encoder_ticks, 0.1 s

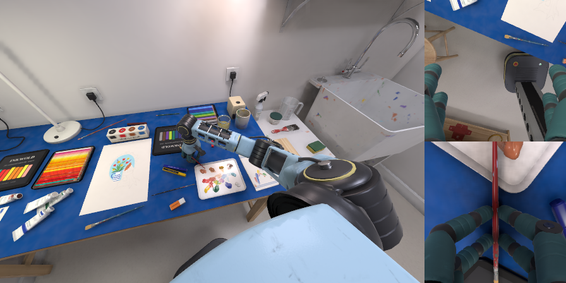R joints 40 29 -45 83 46 -96 -68, 511 -196 18, 0 0 -100, -21 98 0, 3, tips 19 -9 131, 19 10 131, -19 10 131, -19 -9 131. L joints 120 57 -90 87 105 -115 123, 465 328 404, 0 0 -100, 0 -100 0, 112, tips 19 66 131, 19 -66 131, -19 -66 131, -19 66 131. Torso joints 656. Base. Head -34 49. Camera 118 -43 613, 54 -37 -75, -56 -83 0
2502,2375,1536,2995,2571,953,1277,3,19,-9,131,19,10,131,-19,10,131,-19,-9,131,3408,2701,1023,3034,3248,736,3445,112,19,66,131,19,-66,131,-19,-66,131,-19,66,131,656,0,0,2048,1658,2603

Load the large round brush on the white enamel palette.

2504,2377,1537,2999,2573,948,1277,1,19,-5,129,19,2,128,-19,4,128,-19,-3,128,3408,2701,1023,3034,3248,736,3445,112,19,66,131,19,-66,131,-19,-66,131,-19,66,131,656,0,0,2048,1658,2603
